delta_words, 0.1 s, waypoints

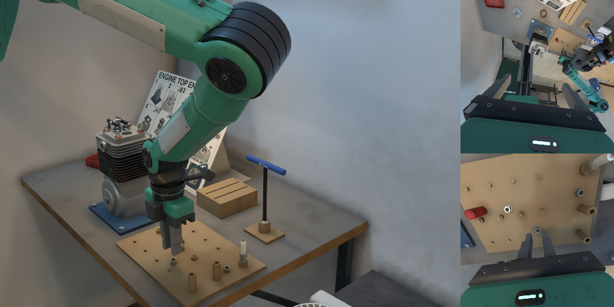R -129 565 885, 0 100 0, 66 0 -75, 21. L -169 52 1317, -28 83 -48, 79 -9 -61, 110. Base. Camera 610, 0 38 93, 100 1 0

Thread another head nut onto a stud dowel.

R down 5 tipaway 0 L right 0 tipleft 1 B501500500
